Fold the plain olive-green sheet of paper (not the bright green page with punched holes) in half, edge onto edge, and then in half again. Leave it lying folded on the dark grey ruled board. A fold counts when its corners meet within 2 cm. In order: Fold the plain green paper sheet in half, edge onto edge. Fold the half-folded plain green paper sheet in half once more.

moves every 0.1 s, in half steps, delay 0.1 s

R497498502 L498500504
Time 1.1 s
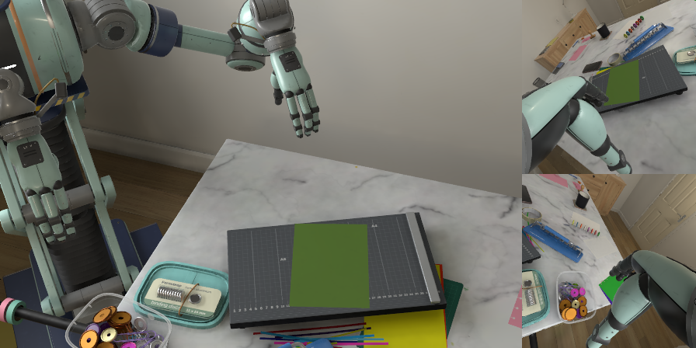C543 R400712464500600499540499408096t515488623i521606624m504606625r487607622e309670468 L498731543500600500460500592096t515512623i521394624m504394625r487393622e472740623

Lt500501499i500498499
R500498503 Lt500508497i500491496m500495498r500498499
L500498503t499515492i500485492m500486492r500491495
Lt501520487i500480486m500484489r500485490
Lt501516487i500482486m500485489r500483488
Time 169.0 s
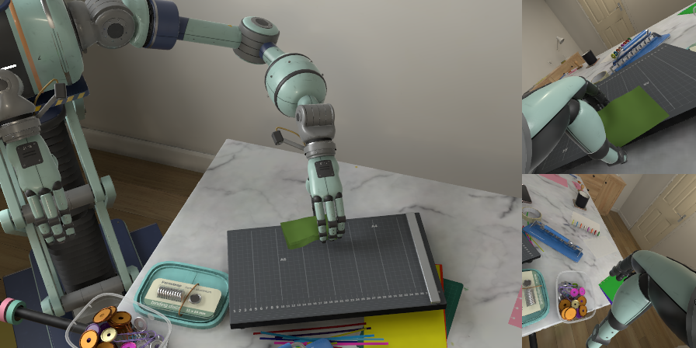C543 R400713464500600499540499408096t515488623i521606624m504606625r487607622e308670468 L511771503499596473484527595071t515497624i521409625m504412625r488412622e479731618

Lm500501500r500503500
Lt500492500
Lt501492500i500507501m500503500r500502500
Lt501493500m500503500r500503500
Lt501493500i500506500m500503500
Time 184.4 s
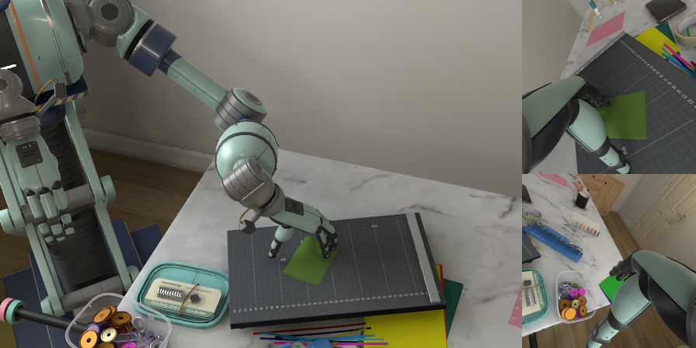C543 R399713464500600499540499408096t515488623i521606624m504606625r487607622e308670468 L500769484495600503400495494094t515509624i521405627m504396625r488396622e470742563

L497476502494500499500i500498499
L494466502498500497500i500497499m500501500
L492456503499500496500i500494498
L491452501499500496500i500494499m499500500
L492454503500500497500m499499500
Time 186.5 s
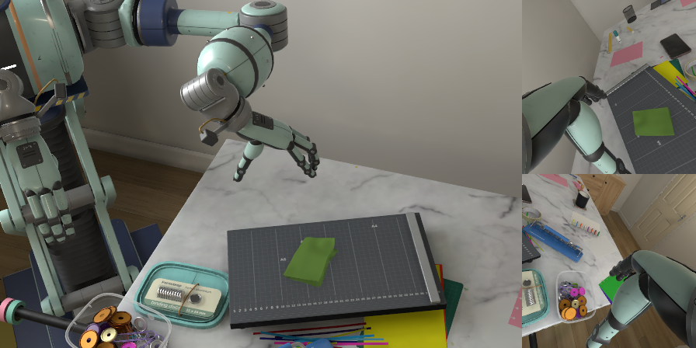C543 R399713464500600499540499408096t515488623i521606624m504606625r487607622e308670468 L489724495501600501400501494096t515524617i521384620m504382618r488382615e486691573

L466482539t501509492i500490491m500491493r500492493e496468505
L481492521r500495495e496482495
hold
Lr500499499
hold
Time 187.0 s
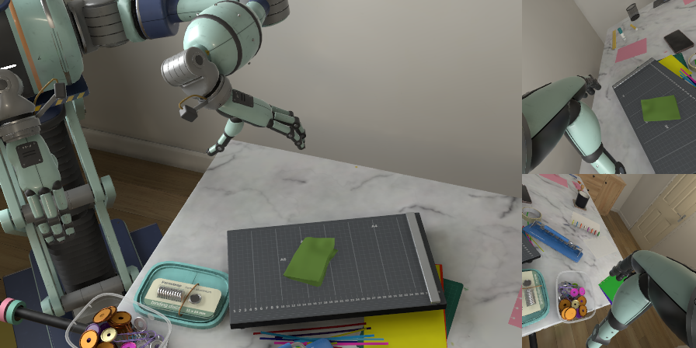C543 R399713464500600499540499408096t515488623i521606624m504606625r487607622e308670468 L482720503500600501400500494096t515536607i521370607m504370609r488370605e487683579

L497498502
hold
hold
hold
hold
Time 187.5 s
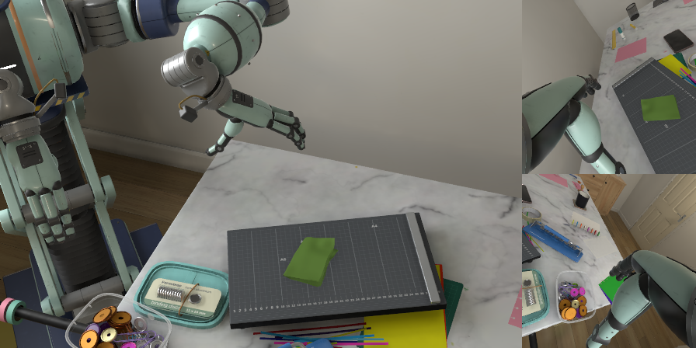C543 R399713464500600499540499408096t515488623i521606624m504606625r487607622e308670468 L482720503500600501400500494096t515536607i521370607m504369609r488369604e487683579

hold
hold
hold
hold
hold
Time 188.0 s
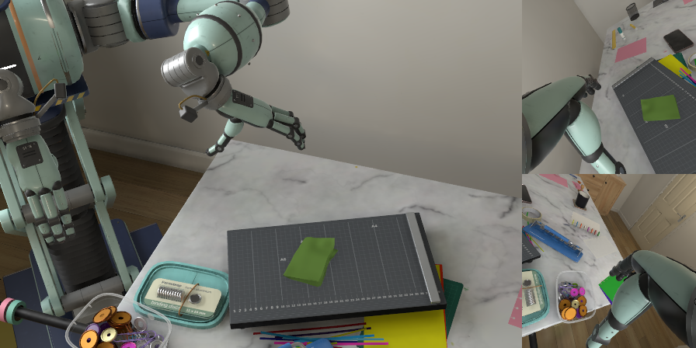C543 R399713464500600499540499408096t515488623i521606624m504606625r487607622e308670468 L482720503500600501400500494096t515536607i521370607m504369609r488369604e487683579

done
